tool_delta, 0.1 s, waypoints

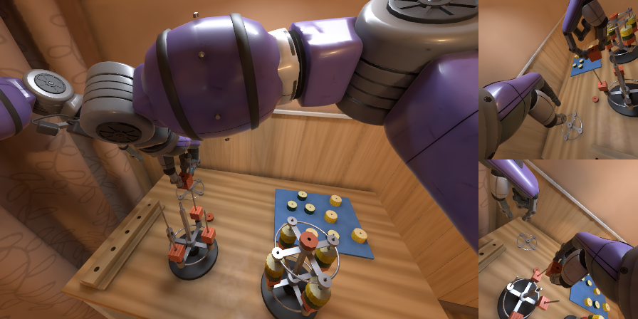R -127 258 304, 1 100 0, 20 0 98, 23, tips 15 28 124, 24 66 126, 7 67 125, -10 42 56. L -261 269 410, 10 99 14, -92 14 -36, 10, tips 15 -29 124, 15 -65 125, 7 -43 74, -10 -40 66. Base. Camera 534, 0 57 82, 100 0 0

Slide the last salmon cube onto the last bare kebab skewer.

R539478512500501496486t502509498i499496499m499496500r500500500 L501500503499501500501t500501501i500500500m500500500r500500499 B500500500
